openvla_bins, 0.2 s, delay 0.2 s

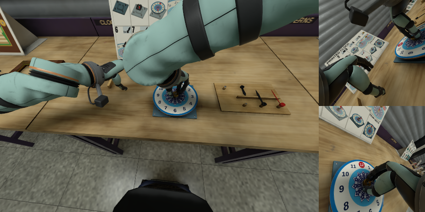R 56 -46 363, 5 54 84, 79 -54 30, 20, tips 13 23 104, 20 55 106, 5 56 105. L -106 -97 384, 26 20 94, -47 88 -6, 60, tips 13 -3 104, 18 -75 105, 4 -75 105. Base. Camera 328, -4 -54 -84

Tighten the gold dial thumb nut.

128 128 128 125 90 67 100 128 126 128 128 130 128 128 129 128 128 128 128 128 128 128 189 128 128 128 128 128 128 128 128 128 128 128 128
